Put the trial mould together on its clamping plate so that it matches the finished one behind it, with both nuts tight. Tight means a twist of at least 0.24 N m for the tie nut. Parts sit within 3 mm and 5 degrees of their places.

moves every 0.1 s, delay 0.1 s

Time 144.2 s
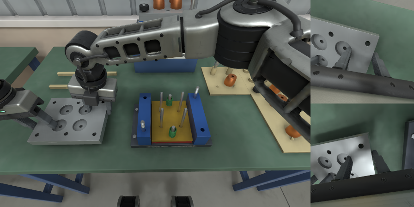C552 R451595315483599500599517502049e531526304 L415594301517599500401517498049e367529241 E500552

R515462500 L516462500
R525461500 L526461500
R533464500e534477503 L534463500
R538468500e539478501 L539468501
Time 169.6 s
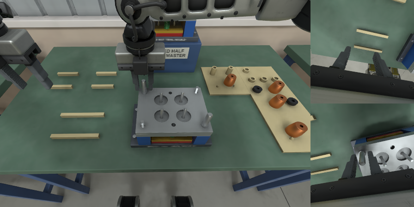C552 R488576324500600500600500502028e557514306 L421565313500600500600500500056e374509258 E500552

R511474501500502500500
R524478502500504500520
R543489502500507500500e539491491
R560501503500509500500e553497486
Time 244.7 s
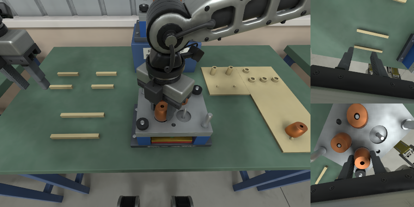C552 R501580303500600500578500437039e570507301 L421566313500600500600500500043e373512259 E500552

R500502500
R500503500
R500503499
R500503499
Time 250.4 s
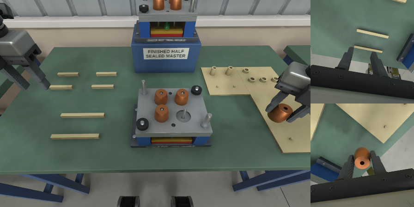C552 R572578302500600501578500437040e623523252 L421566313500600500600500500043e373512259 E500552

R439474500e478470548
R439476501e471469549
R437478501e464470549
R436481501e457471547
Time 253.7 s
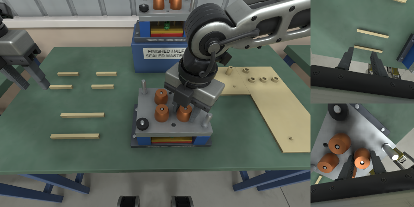C552 R515582303500600500577500437040e585508296 L421566313500600500600500500043e373512259 E500552

hold
hold
R500501500500500500510
R500501500500500500507
hold
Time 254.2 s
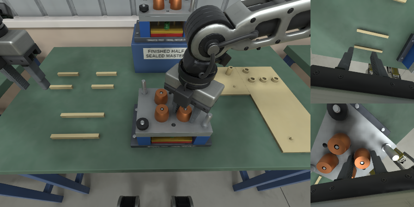C552 R515582303500600500577500437047e585509296 L421566313500600500600500500043e373512259 E500552

hold
R500494500
R500484500
R500474500
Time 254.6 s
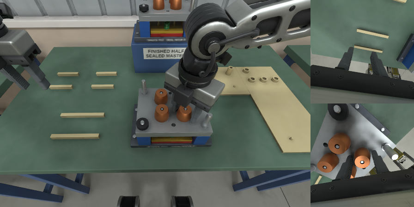C552 R515579303500600500577500437047e585507296 L421566313500600500600500500043e373512259 E500552

R502466500500499500500
R515467503500495500500
R537476507500487500500e534497475
R554486510500481500500e545506467
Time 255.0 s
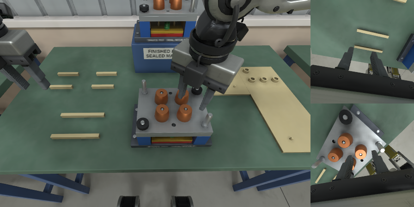C552 R523566304500600500583501444047e594503289 L421566313500600500600500500043e373512259 E500552

R560491510500479500500
R560494511500478499500
R560497511500478499500
R559500511500479499500
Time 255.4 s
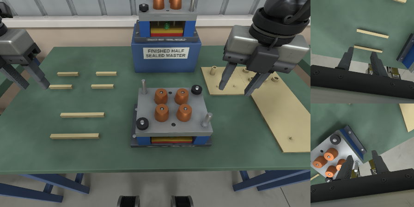C552 R549563309499600500597501474047e612510273 L421565313500600500600500500043e373512259 E500552

R557502510500481499500
R547504508500484499500
R532507506500488499500
R518507504500493499500
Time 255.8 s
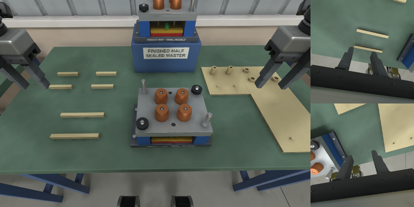C552 R569565312499600500600501498047e620517261 L421565313500600500600500500043e373512259 E500552

R508504502
hold
hold
hold
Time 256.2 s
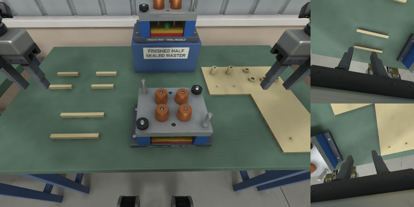C552 R571566313500600500600500500047e620518260 L421565313500600500600500500043e373511259 E500552

hold
hold
hold
hold
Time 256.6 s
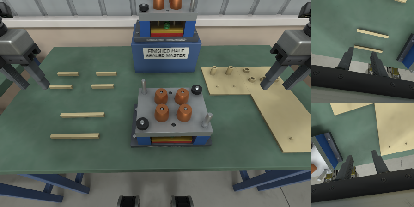C552 R571566313500600500600500500047e620518260 L421565313500600500600500500043e373511259 E500552

hold
hold
hold
hold
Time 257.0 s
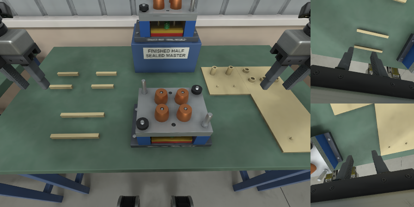C552 R571566313500600500600500500047e620518260 L421565313500600500600500500043e373511259 E500552

done
